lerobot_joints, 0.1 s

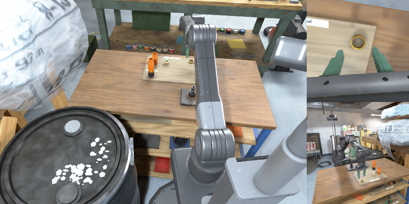R joints 3 68 32 0 80 -3, 785 -103 918, 0 0 -100, 0 -100 0, 56. Torso joints 468. Base. Camera -325 259 1725, 67 -7 -74, -10 -99 0
{"j1.pos": 2.9, "j2.pos": 68.2, "j3.pos": 31.7, "j4.pos": -0.1, "j5.pos": 80.1, "j6.pos": -3.0, "grip.pos": 51, "t1.pos": 468.1, "forward.pos": 0.0, "left.pos": 0.0, "turn_left.pos": 0.0}

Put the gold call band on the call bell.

{"j1.pos": 3.0, "j2.pos": 69.4, "j3.pos": 29.9, "j4.pos": -0.2, "j5.pos": 80.3, "j6.pos": -3.1, "grip.pos": 51, "t1.pos": 468.1, "forward.pos": 0.1, "left.pos": 0.0, "turn_left.pos": 0.0}
